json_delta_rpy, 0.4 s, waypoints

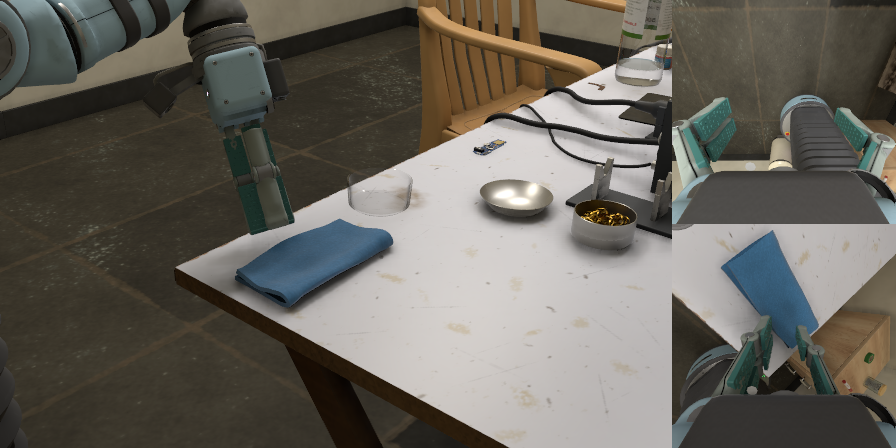R 375 -342 53, -12 -49 -86, -50 -72 48, 30. L 552 212 249, 0 0 -100, 0 -100 0, 120. Camera -106 -857 395, 66 59 -45, 67 -74 0

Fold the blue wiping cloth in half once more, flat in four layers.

{"right": {"position": {"x": -10.4, "y": -10.7, "z": 0.8}, "rotation": {"roll": 7.7, "pitch": -5.7, "yaw": -14.9}, "grip": 0.27}, "left": {"position": {"x": -0.1, "y": -0.2, "z": 0.1}}}
